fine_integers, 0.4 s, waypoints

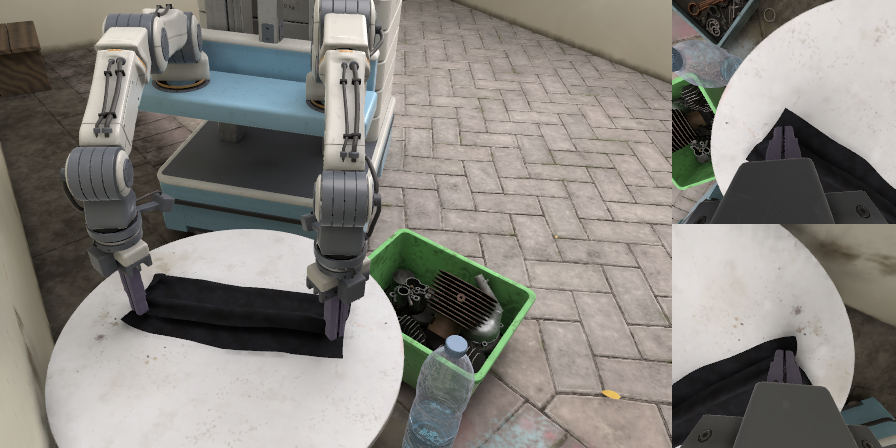R 853 -1 353, 0 0 -100, -47 -88 1, 2. L 827 308 355, 0 0 -100, 74 -67 0, 2. Camera 1322 392 960, -77 -14 -62, -21 98 4
85270,-83,35343,30431,-7572,-53,197,82727,30774,35479,28712,12688,9,236

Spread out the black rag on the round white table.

85139,-128,36195,30687,-6933,209,119,82584,30738,36293,28717,12614,306,0
